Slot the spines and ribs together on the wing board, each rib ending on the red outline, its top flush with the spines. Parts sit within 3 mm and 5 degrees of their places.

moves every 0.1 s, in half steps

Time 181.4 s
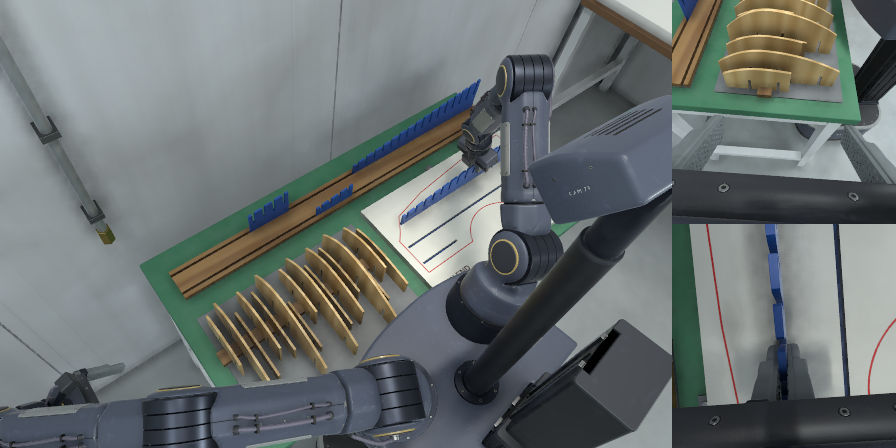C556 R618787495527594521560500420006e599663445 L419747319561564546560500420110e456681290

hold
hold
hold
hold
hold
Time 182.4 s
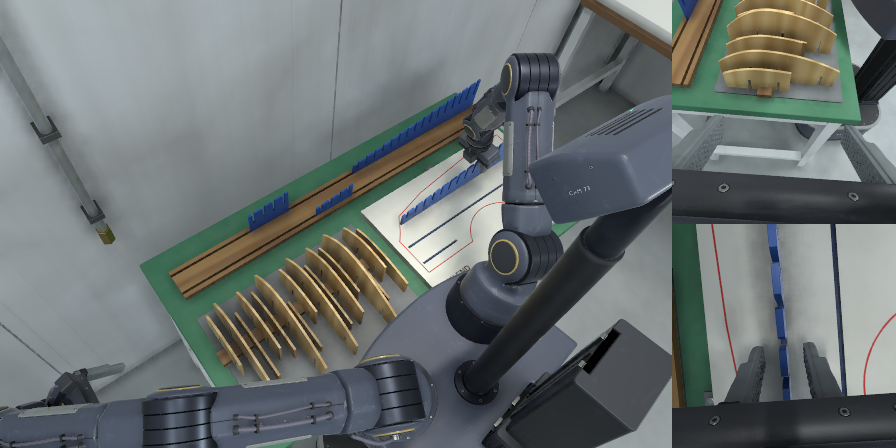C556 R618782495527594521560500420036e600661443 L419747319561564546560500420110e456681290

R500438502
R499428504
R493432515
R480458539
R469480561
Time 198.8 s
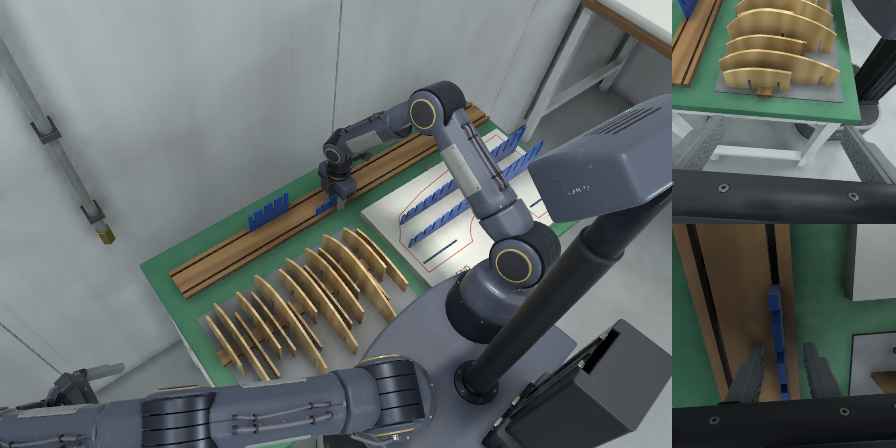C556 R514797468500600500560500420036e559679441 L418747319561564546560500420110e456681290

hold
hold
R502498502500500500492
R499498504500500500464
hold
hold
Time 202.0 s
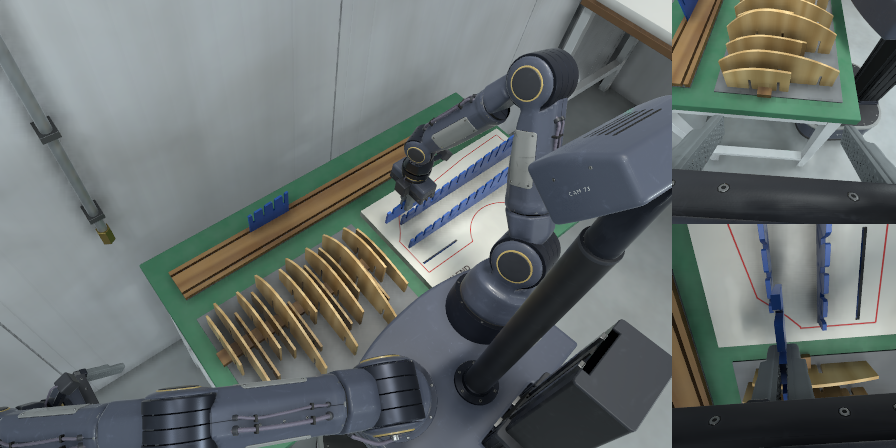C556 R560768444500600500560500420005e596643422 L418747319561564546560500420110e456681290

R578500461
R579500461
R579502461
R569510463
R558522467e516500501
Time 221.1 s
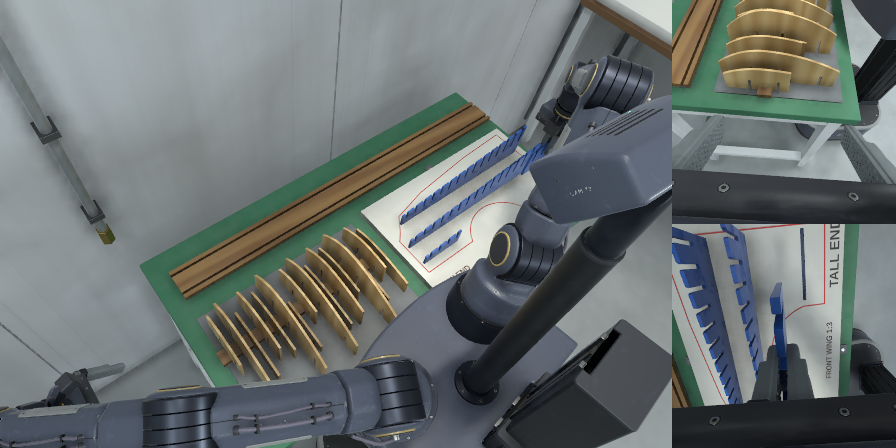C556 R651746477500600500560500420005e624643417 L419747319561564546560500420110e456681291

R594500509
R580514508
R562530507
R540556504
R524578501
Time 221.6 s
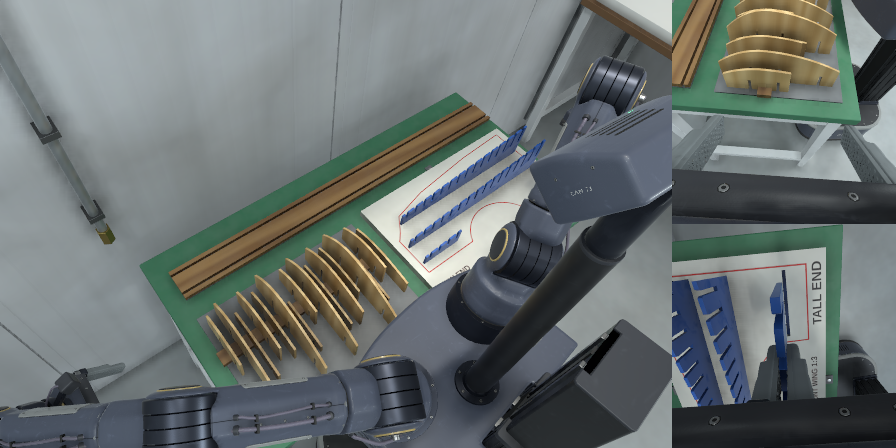C556 R668755479500600500560500420005e629650426 L419747319561564546560500420110e456681291

R511586498
R505584495
R503574496
R505566497
R505554497
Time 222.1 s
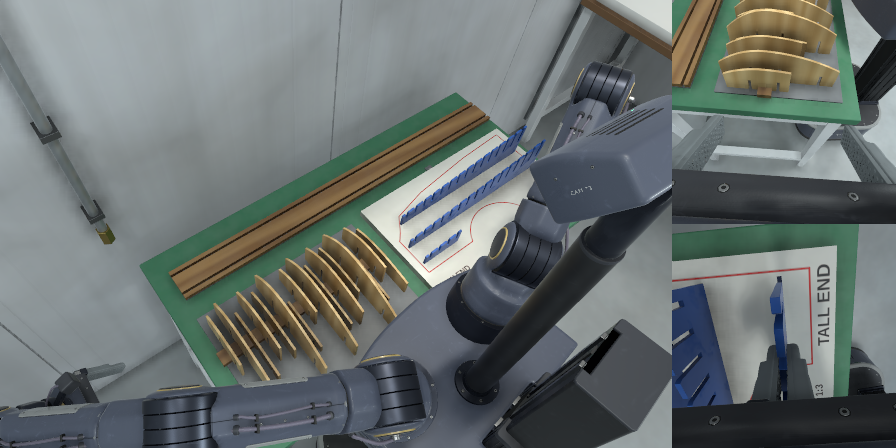C556 R669776478500600500560500420005e633660436 L419747319561564546560500420110e456681291

R505546497
R504534499
R502524498
R502512498
hold
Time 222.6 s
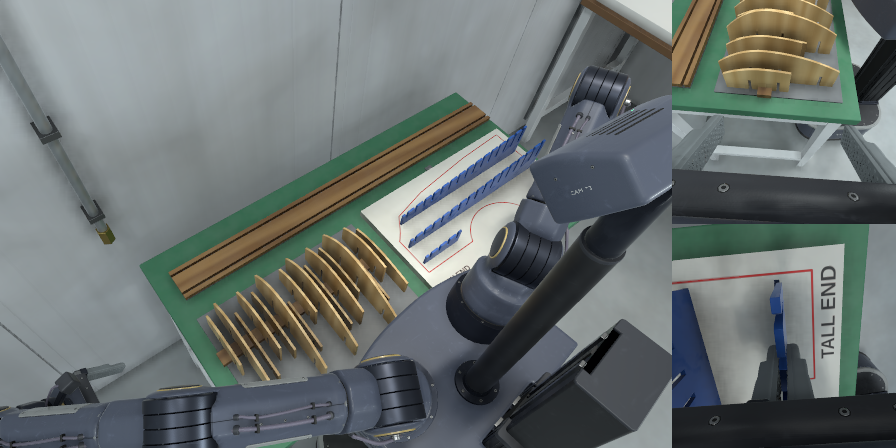C556 R670783478500600500560500420005e635666440 L419747319561564546560500420110e456681291

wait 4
R500498498
hold
hold
hold
R501506504
R502512509500500502500
R501510506
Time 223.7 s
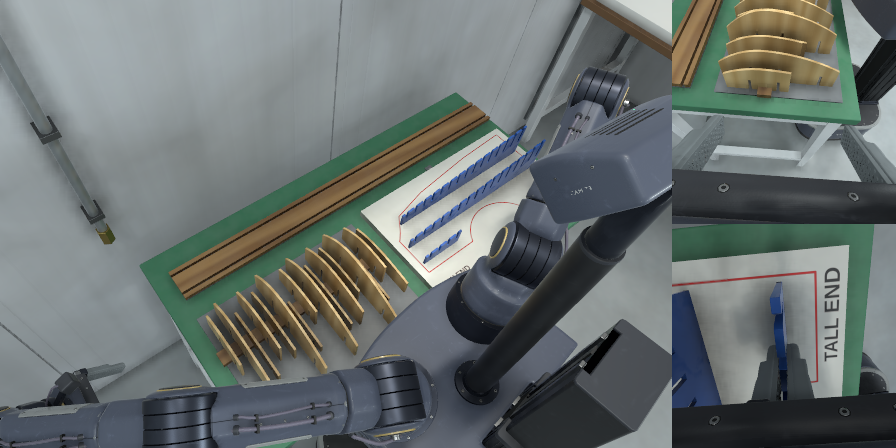C556 R670785479500600500560500420005e635667441 L419747319561564546560500420110e456681291

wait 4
R502500498
hold
R502500498
R502502498
hold
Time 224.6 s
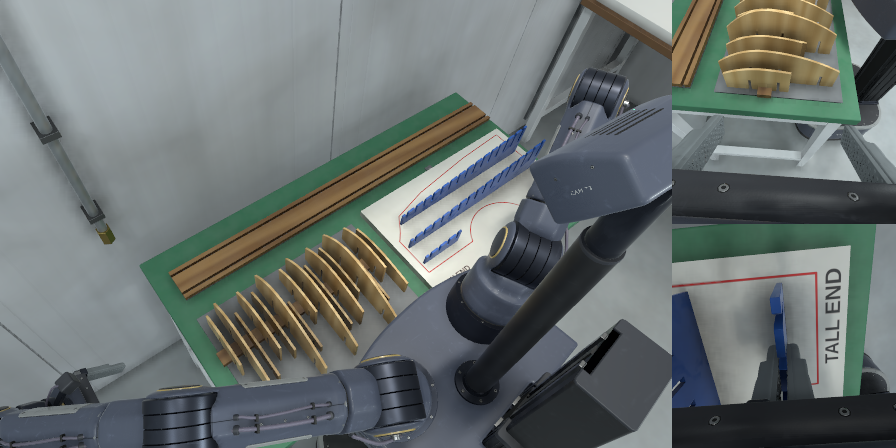C556 R670785479499600500560500420005e636668441 L419747319561564546560500420110e456681291

R500502498
R502504498
R502504498
R502504498
R502504498
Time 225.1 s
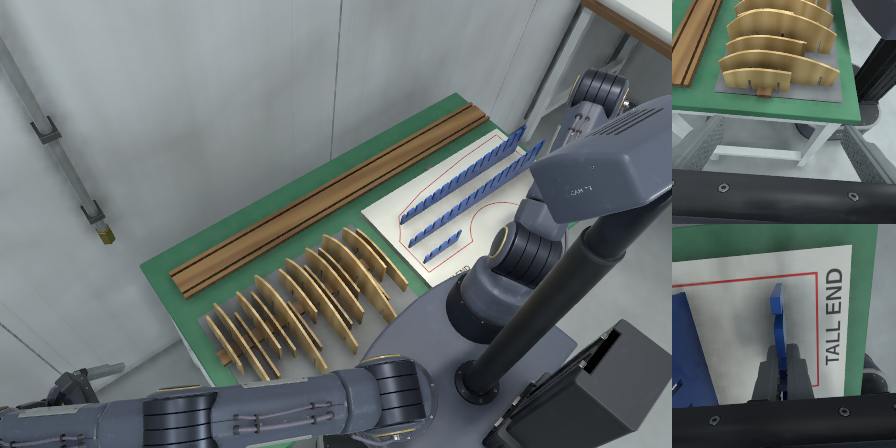C556 R670787479499600500560500420005e636668441 L419747319561564546560500420110e456681291

R502504498
R502504498
R502504498
R502504498
R502506500
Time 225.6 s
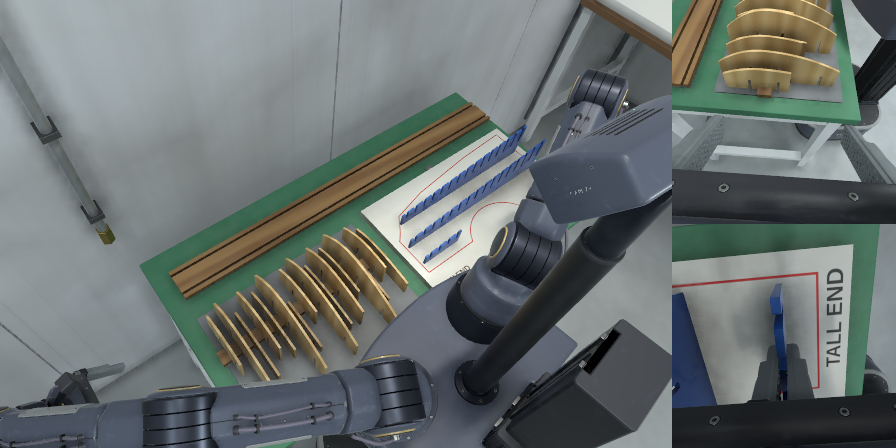C556 R670787479500600500560501420005e636669442 L419747319561564546560500420110e456681291

R502508500
R502500500
hold
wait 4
R502502498
R502504498
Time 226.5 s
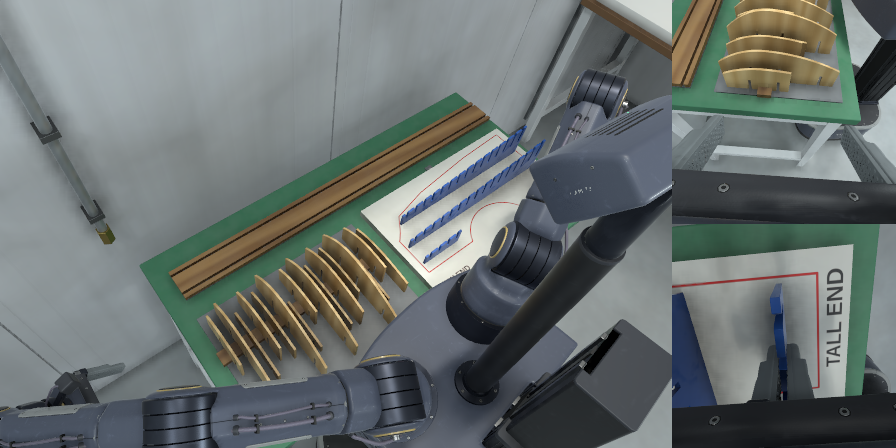C556 R670787479500600500560500420005e636669442 L419747319561564546560500420110e456681291

hold
R502506498
hold
hold
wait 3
R502500500500500500500
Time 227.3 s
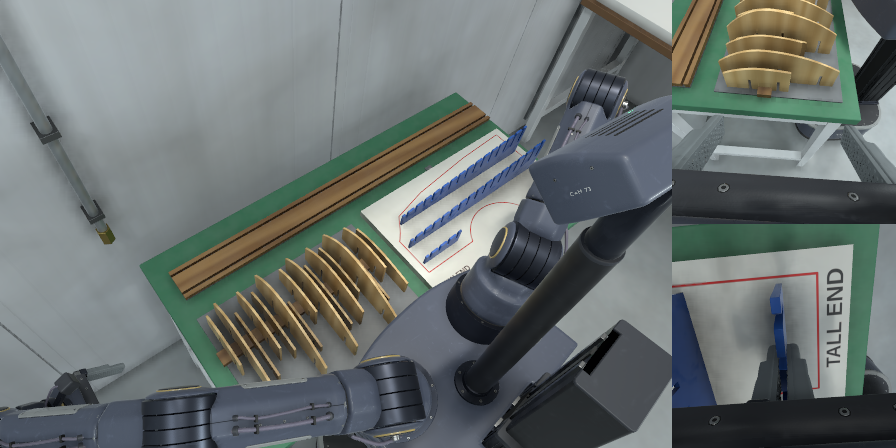C556 R670788479500600501560501420005e636669442 L419747319561564546560500420110e456681290

hold
hold
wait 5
R502500498500500500525
hold
hold
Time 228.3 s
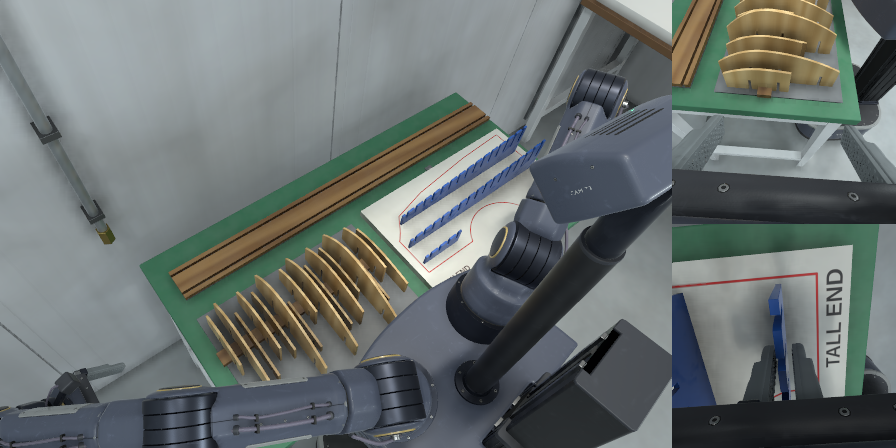C556 R670788479500600500560500420022e636669442 L419747319561564546560500420110e456681291

R500500500
hold
hold
R500496498
R501486496
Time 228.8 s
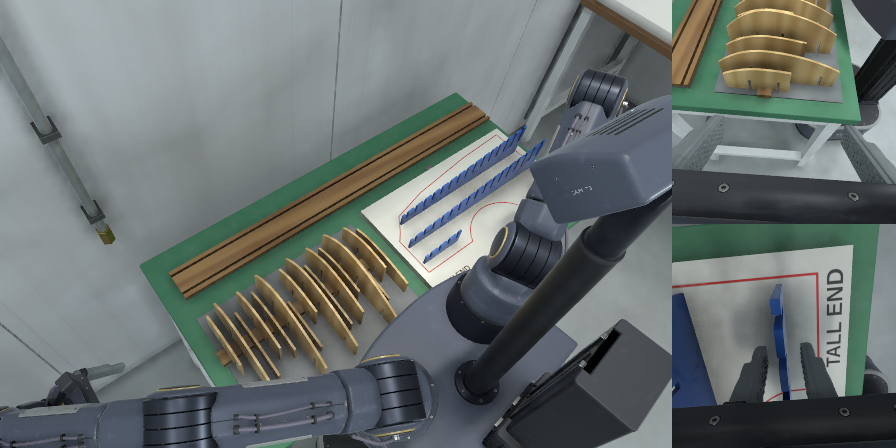C556 R670787479500600500560500420030e636669442 L419747319561564546560500420110e456681291

R501472496
R500456498
R498440498
R500420498
R497412495
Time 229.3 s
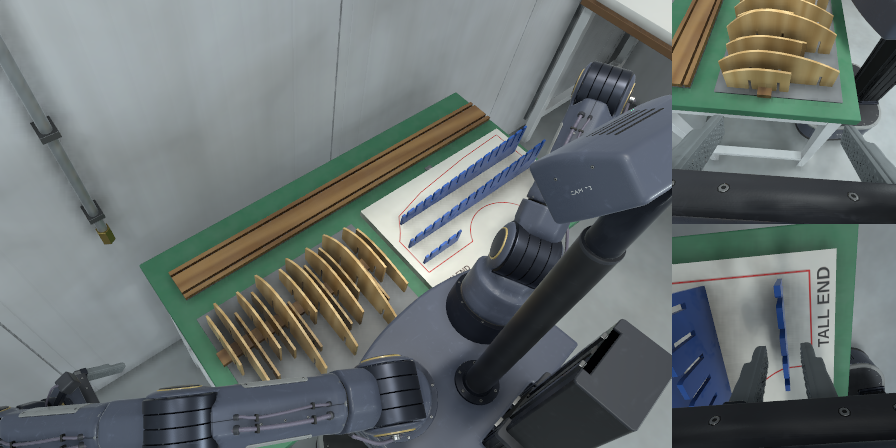C556 R670771478500600501560500420030e633660436 L419747319561564546560500420110e456681291

R484418489498498502500
R467434481498494502500
R447454471500486500500
R430474461500482500500
R419486455500480500500
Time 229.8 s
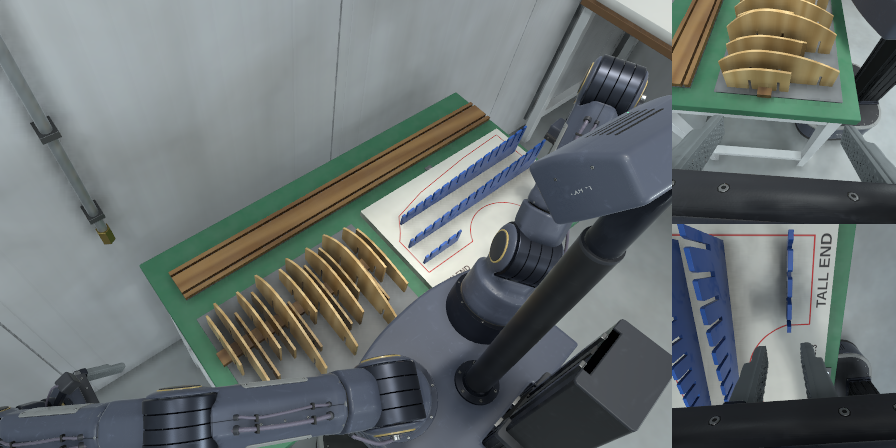C556 R658758472500600500567500426030e627647423 L419747319561564546560500420110e456681291

R418494454500478502500
R412498453500478502500
R412498453500478500500
R414496454500480500500
R413496456498480502500
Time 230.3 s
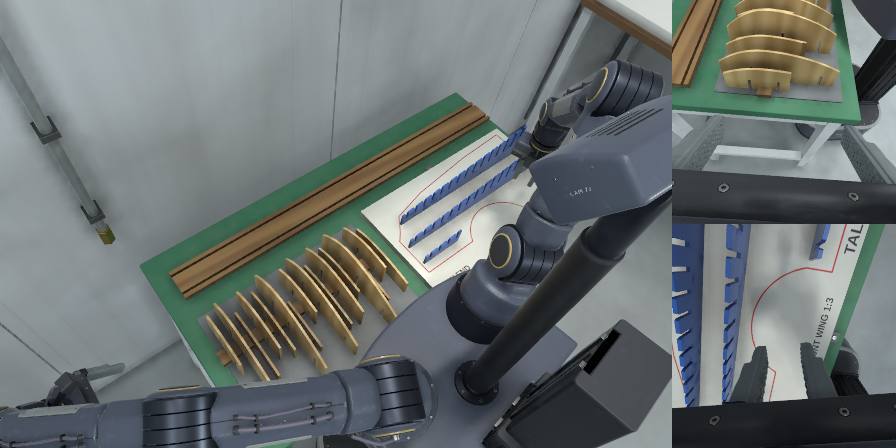C556 R632757459500600500582500442030e623639410 L419747319561564546560500420110e456681291

R414496454498478502500
R418498452500478502500
R420498453500480502500
R422496453500480500500
R418496452500478500500
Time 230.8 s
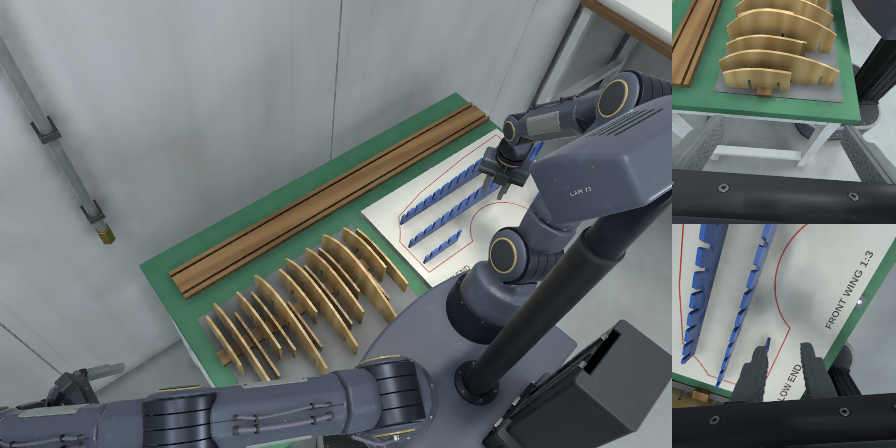C556 R609756446500600500592500460030e624636400 L419747319561564546560500420110e456681291

R414494450500478502500
R410496449500478502500
R408498450500478502500
R409498455498480502500
R411496455498480502500
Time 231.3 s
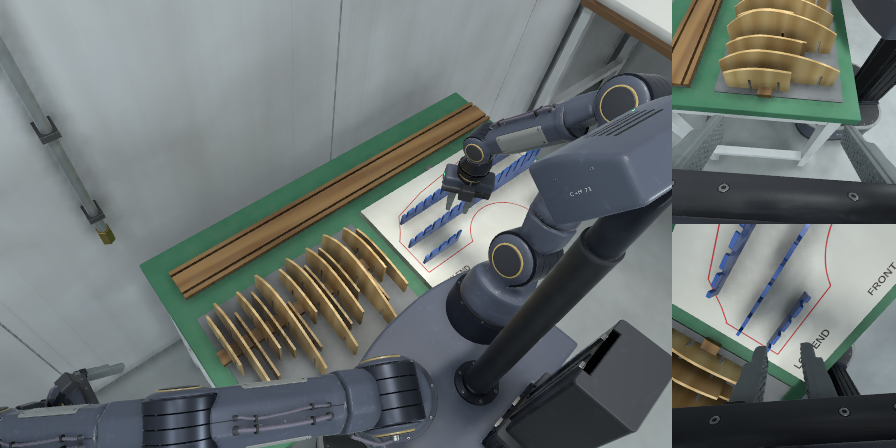C556 R584755433500600500598500479030e624636401 L418747319561564546560500420110e456681291

R412498451500478502500
R412500449500478502500
R414502452500480502500
R413502456498480502500
R413500456498478502500
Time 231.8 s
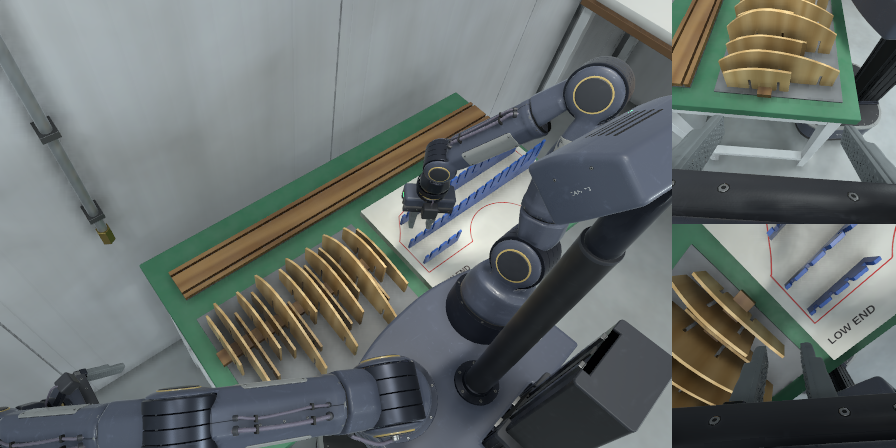C556 R560755421500600499600500499030e613638411 L418747319561564546560500420110e456681291

R412496453500478502500
R412492451500478502500
R416492452500480502500e434514523
R416494450500480502500
R416496452500478502500
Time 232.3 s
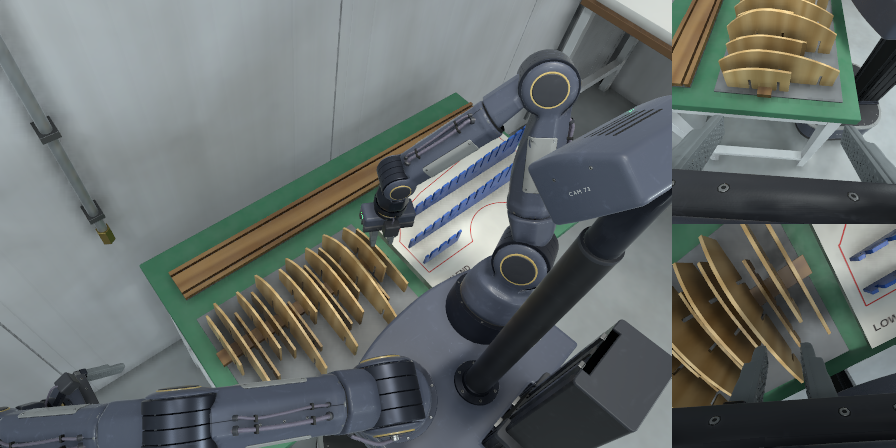C556 R536754407500600500598501519030e594641417 L418747319561564546560500420110e456681290

R416496452500478502500
R418496452498478502500
R415496456498478502500
R411498457500480500500
R410498453500480500500
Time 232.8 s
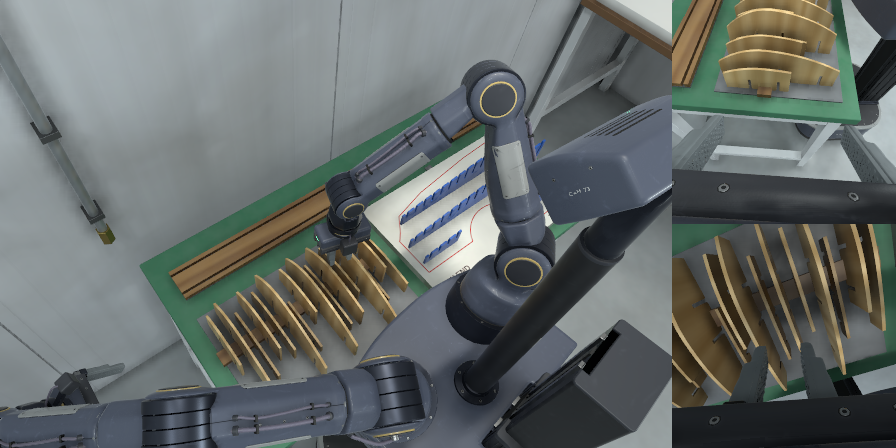C556 R511753395500600499592500538030e573646417 L418747319561564546560500420110e456681290

R412496451500478502500
R410498451500478502500e424538484
R414502454500478502500e426542483
R421510457500478502500e431544480
R430522463502480502500e435546476
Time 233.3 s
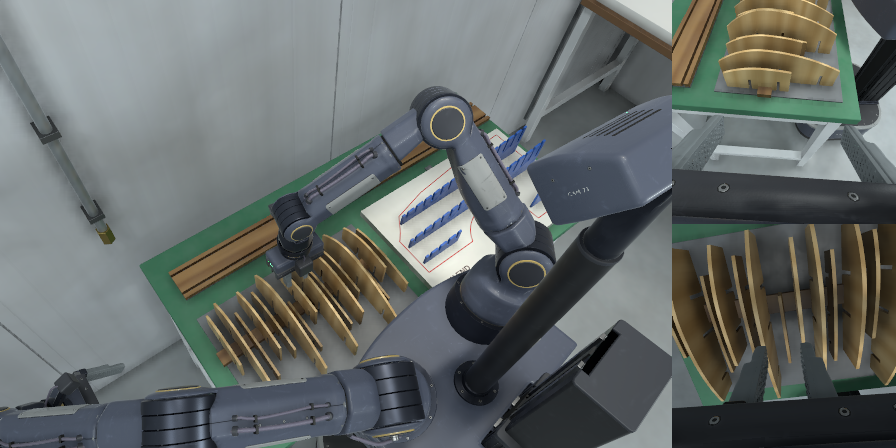C556 R488755383500600499582501557030e552657412 L418747319561564546560500420110e456681290

R450542473
R469560481500496502500
R488572489
R499576494
R503566496
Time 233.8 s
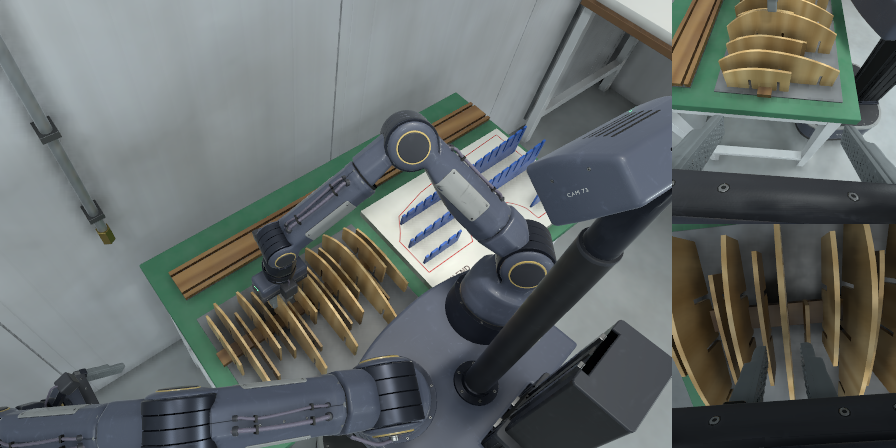C556 R481772379500600499580501560030e540668408 L418747319561564546560500420110e456681290

R504556501
R504540503
R504526503
hold
R502500500
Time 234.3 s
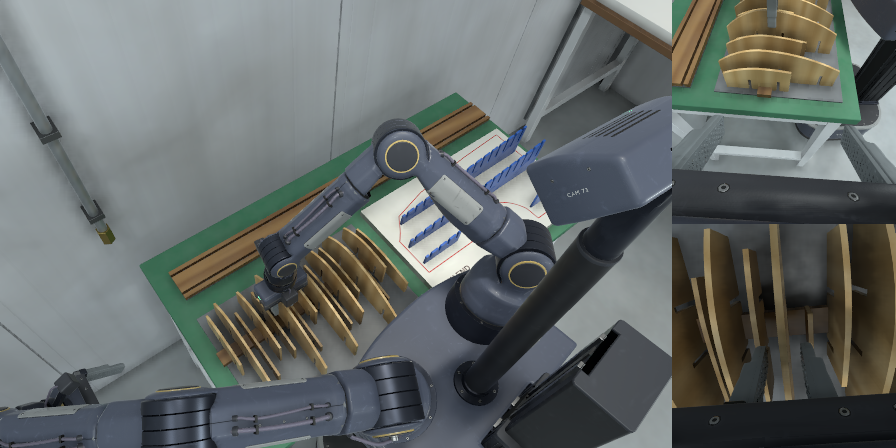C556 R481781379499600499580501559030e537672407 L418747319561564546560500420110e456681290

hold
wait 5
R506504499502498500495
R509510498502498500470
hold
R504502499
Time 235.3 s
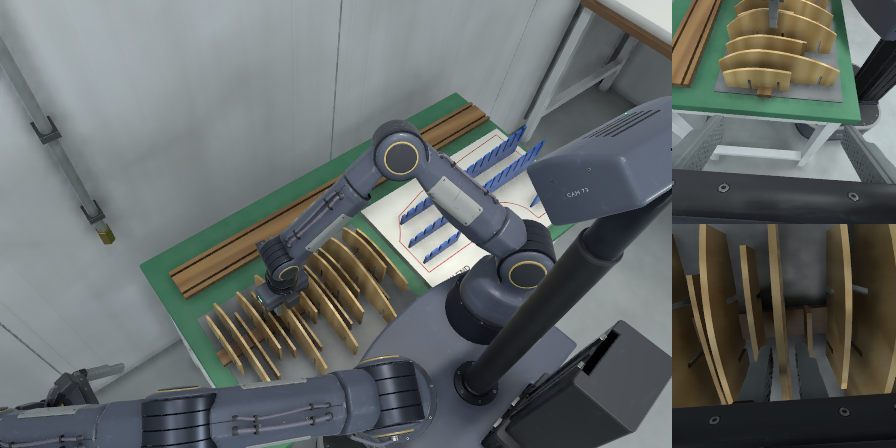C556 R482782379499600500580501560013e536673407 L418747319561564546560500420110e456681290

hold
hold
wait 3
R504486499
R505474497e507492506
R502458498
